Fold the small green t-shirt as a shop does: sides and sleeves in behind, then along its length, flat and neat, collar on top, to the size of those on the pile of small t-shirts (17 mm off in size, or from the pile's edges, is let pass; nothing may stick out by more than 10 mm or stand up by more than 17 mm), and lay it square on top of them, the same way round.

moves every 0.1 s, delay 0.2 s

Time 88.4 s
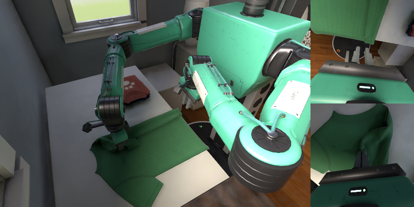C542 R466652352500600501455499589002e461588444 L534634394492599515450483585016e551572295

R500494496502509500500
R501495495503510500500
R501496494503511500500
R502497493503512500500
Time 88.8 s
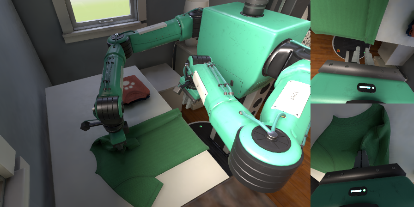C542 R466649351501600505467496594002e463587440 L534634394492599515450483585016e551572295

R502498493503512500500
R502499493503513500500
R502500493504513501500e508496485
R503500493504513501500e509498482
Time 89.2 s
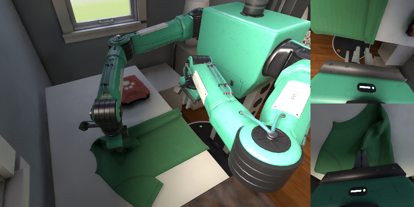C542 R466649347502600509484491598002e465587434 L534634394492599515450483585016e551572295

R503500493504512501500e509500486
R503501495503511501500
R502501495503511501500
R502501496503511501500
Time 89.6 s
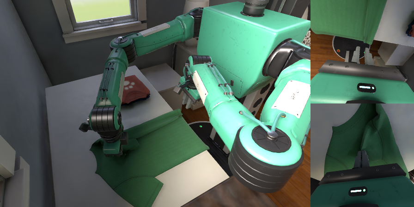C542 R467649344503599515504485599002e468586428 L534634394492599515450483585016e551572295

R502501496503509501500
R502501497502508501500
R502501498502507501500
R502500498501505501500
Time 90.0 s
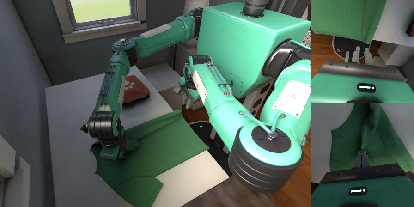C542 R467650342505598519517481597002e471586424 L534634394492599515450483585016e551572295

hold
hold
R500499501500500500500
hold
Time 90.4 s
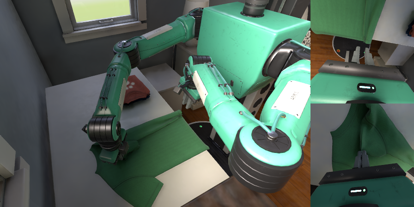C542 R468650341505598520525479595002e472587422 L534634394492599515450483585016e551572295

R501499501
hold
hold
R500499502 L502499496500501501500
R500500503498500501500 L503498490500502502500
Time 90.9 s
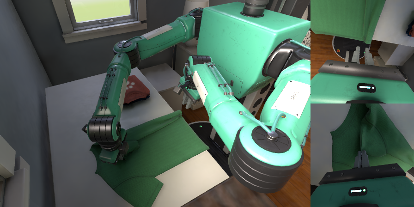C542 R468650341505598520525479595002e472587422 L534634394492599515450483585016e551572295

R500501504497500501500 L504498486500503502500
R499501506496500501500 L504498484500504502500
R499501506496500501500 L503498482500504502500
R499501506496501500500 L501497479499504502503
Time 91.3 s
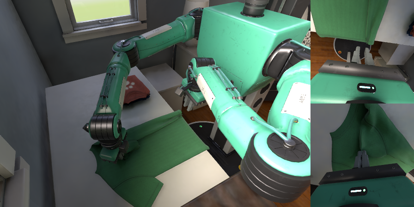C542 R468651342504598517525482595002e471587424 L535633389490598515454482587016e555572291

R499501505496500500500 L500497477499504502500
R498501506496500501500 L499498477500505502500
R499500505497500501500 L497498476500506503500
R499500504498500501513 L495498474500506503500
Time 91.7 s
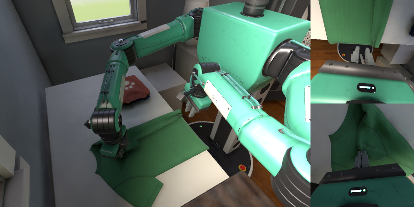C542 R467652344503599510525489596002e467588431 L535632378488598516461480590019e570572282

L492498473499506503500e530497488
L489499473499506503503e529496488
R501498502 L486499474500506504500
R501496502 L485499474500506504500
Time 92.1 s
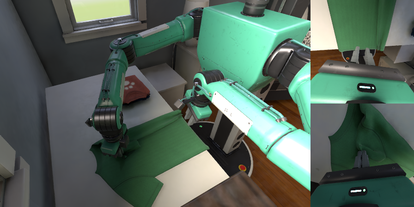C542 R466652345502600509525491596002e466588433 L532632367485597517470480593020e581571277

R500493501499502499500 L482499474499506504500
R500489502498504498500 L480499475499507504500
R500487503497505497500 L478500477500507503500
R500486504496507496500 L476501478500507503503
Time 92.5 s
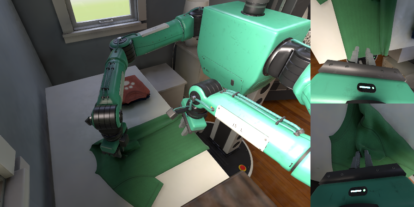C542 R467650345503600507528492596015e465587434 L523632354481596518482478596022e593572273

R499485505495508496500 L474501480499507504500
R498485507495508496500 L474501482499507504500
R497485509494509495500 L473501484500507504500e494501501
R496487510494510495509e492501520 L472502486500507504500
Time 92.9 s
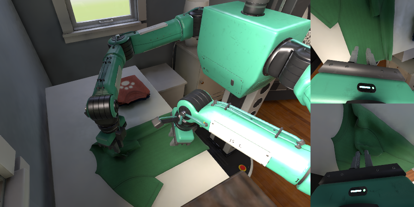C542 R466644347509600501537496593015e463587438 L513633345479596520492478597025e594573273

R495489512494510494500e492502522 L472502489499507504500
R495491513494510494511e493505524 L473503491499506504500
R494493514494511494500e493505525 L473502493500506504503
R494496514494511494508e494506526 L474502495500506504500
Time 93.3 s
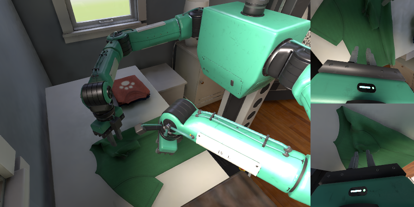C542 R464639351516598490550501587032e460587448 L501634339476594522504478597025e591574273

R493498513493511494500e496511526 L475503497499506504500
R494500512493511494506 L476503500499506504500
R495502512494511495500 L478503502500505503500
R496504510494510495507 L480503503500505503500
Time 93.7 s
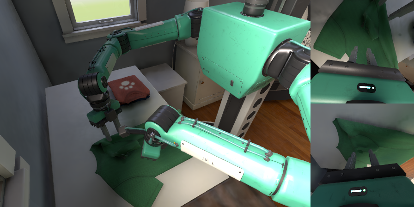C542 R461638356522595477564504577046e457590460 L490636337473593524514479597028e585576275

R496505508495509495500 L482502504500505503500
R496505506495508495504 L484503505500504503503
R498505504495508496500 L486503506500503503500
R499505503496507496503 L488502506499503502500
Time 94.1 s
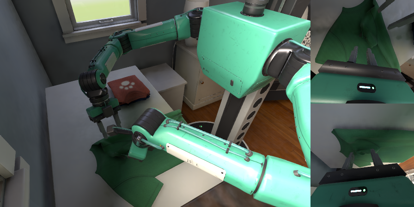C542 R459640360524591466575505566057e457595470 L481637338472592527522479595029e578578278

R500505502497505497500 L490501506499503502500
R500504501497504498500 L492501505500503502500
R501502500498503499500 L496500503
hold
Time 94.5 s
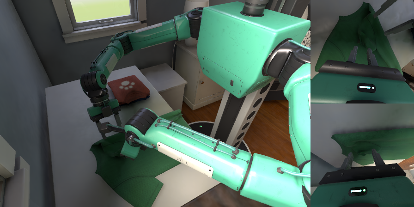C542 R458643361525587458581504558060e457599475 L475639341470591528528481594031e574580280

R501499501
hold
R501499500
R503500498
R504501496
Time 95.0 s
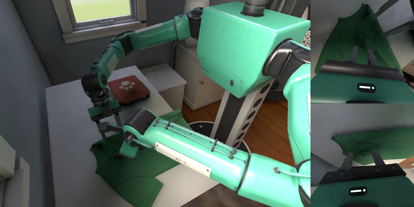C542 R458644361525587457582504557060e458600477 L475639341470591528529481594031e573580281

R506502494
R506504493
R506506493
R506507494
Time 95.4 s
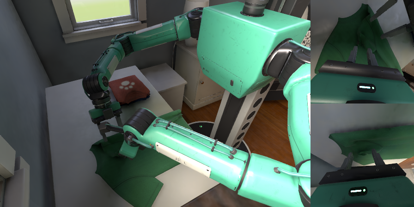C542 R460645359525587457582504557060e458601475 L475639341470591528529481594031e573580281

R506509495
R505510496
R503511497
R502511498e501503496
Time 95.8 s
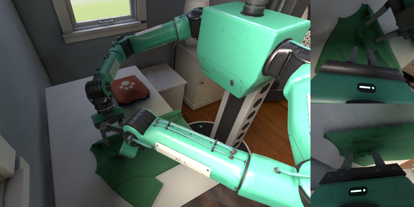C542 R463649356525587457582504557060e459603472 L475639341470591528528481594031e573580281

R501510500 Le498498501
R500507501
hold
R500500502
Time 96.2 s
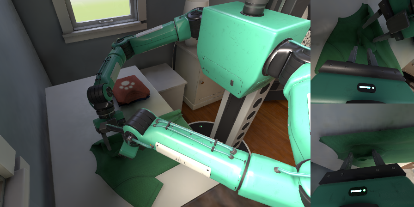C542 R463654355525587457582504557060e459604471 L475639341470591528529481594031e573579281

R499499504
R498499505
R498499505
R498499506
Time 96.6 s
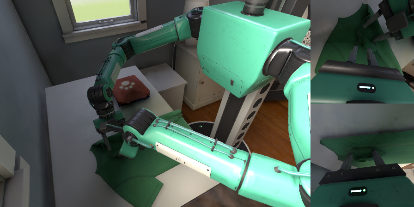C542 R462654356525587457582504557060e459604472 L475639341470591528529480594031e573579281

R497499506
R497499506
R497499506
R498499506
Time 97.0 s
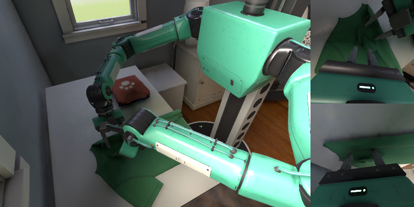C542 R461654359525587457582504557060e459604475 L475639341470591528529481594031e573579281

R498500506
R497500506
R498499506
R498499505
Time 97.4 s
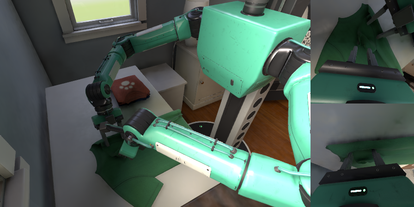C542 R459654361525587457582504557060e459604476 L475639341470591528529481594031e573579281

R499499504
R499499503
R500499502
hold
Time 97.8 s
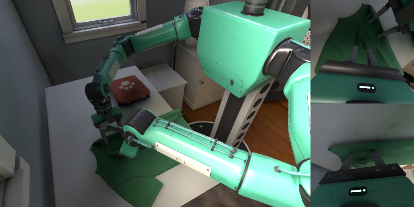C542 R458654362525587457582504557060e459604478 L475639341470591528529481594031e573579281

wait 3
R500499501
R500499502
R500500503
R499500503
R498499503
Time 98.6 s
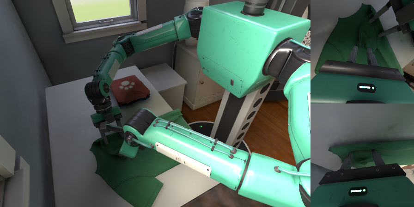C542 R458654363525587457582504557060e459604479 L475639341470591528529481594031e573579281

R498499504500499500500
R498500505
R498500506
R498499506
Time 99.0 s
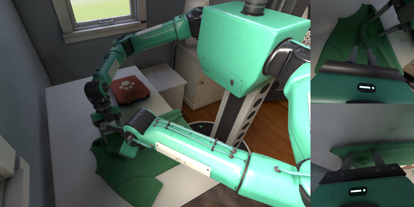C542 R457654364525587457582504557060e459604480 L475639341470591528529481594031e573579281

R498499505
R498499504
hold
hold
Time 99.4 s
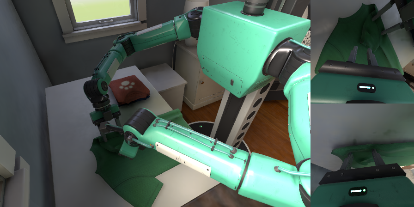C542 R456655366526587457582504557060e459604481 L475639341470591528529481594031e573579281

hold
R501498501 L501499500
R502492501500498501500 L502498497500499499500
R503486501500495502500 L504496494499498498500
R505482501501494503500 L505495492499498498500
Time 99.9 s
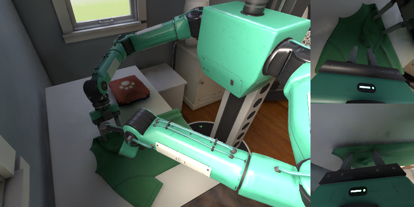C542 R456653367526587458581504558060e459604482 L475639341470591528528480594031e573579280

R508480502501493503500 L506495490499498498500
R512479502501491503500 L507495488499497498500
R517478502501490504500 L508495487498496498500
R523478502501489504500 L508495486498496497500
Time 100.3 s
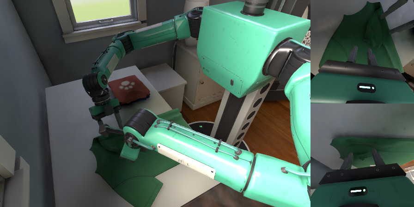C542 R459645368526588461574507567060e458600481 L477637336472593525524481595031e575578279

R528478502501488504497e496486492 L509495485498496497500
R534481502502488505500 L509496484498495497500e506493497
R539482502502487505500 L509497484498495496500
R544484501502486505500 L509497483498495496500
